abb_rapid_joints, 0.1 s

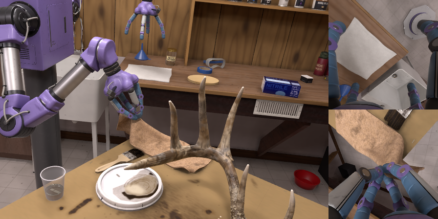R joints 10 28 132 83 -137 -62, 537 -304 113, 49 6 -87, -62 72 -30, 0, tips 0 -8 180, 12 -3 181, -3 12 181, -10 1 181. L joints 0 139 117 -68 83 -96, 444 406 298, 0 0 -100, 0 -100 0, 195, tips 0 110 179, 110 0 179, 0 -110 179, -110 0 179. Camera 698 -1289 583, -5 91 -41, 99 10 9
T_ROB_R: MoveAbsJ [10.4,28.0,131.9,82.7,-136.7,-61.6], vmax, fine, tool0;
T_ROB_R: g_MoveTo 0.4;
T_ROB_R: Set_thumb [0.0,-7.8,180.4];
T_ROB_R: Set_index [12.2,-2.6,180.6];
T_ROB_R: Set_middle [-2.7,12.2,181.4];
T_ROB_R: Set_ring [-10.2,0.6,180.8];
T_ROB_L: MoveAbsJ [-0.2,138.9,116.5,-68.2,83.1,-95.7], vmax, fine, tool0;
T_ROB_L: g_MoveTo 195.4;
T_ROB_L: Set_thumb [0.0,109.8,178.8];
T_ROB_L: Set_index [109.9,0.0,178.8];
T_ROB_L: Set_middle [0.0,-109.9,178.8];
T_ROB_L: Set_ring [-109.9,0.0,178.8];

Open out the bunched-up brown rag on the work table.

T_ROB_R: MoveAbsJ [6.7,24.8,132.2,77.6,-130.9,-68.4], vmax, fine, tool0;
T_ROB_R: g_MoveTo 0.0;
T_ROB_R: Set_thumb [0.0,23.1,158.5];
T_ROB_R: Set_index [-30.9,-0.4,146.8];
T_ROB_R: Set_middle [0.3,-32.7,146.5];
T_ROB_R: Set_ring [30.9,-0.4,146.8];
T_ROB_L: MoveAbsJ [-0.2,138.9,116.5,-68.3,83.1,-95.7], vmax, fine, tool0;
